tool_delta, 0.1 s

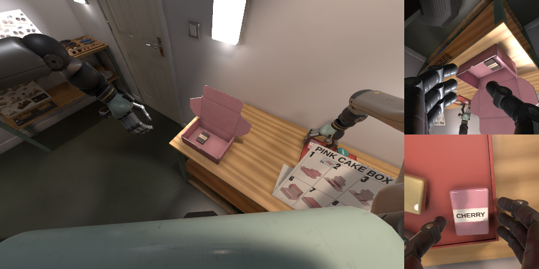R 642 643 404, 0 100 0, -76 0 65, 70, tips 0 -45 145, 23 43 147, 0 43 147, -23 43 147. L -225 414 353, 50 86 -4, -8 9 99, 39, tips 0 30 145, 23 -28 147, 0 -28 146, -23 -28 146. Base. Head -4 54. Camera 1504, 0 81 59, 100 0 0

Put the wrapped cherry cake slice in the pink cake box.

R499500512500500500501i500500500m500500500r500500500 L500500500500500500501t500500500i500500500m500500500r500500500 B500500500
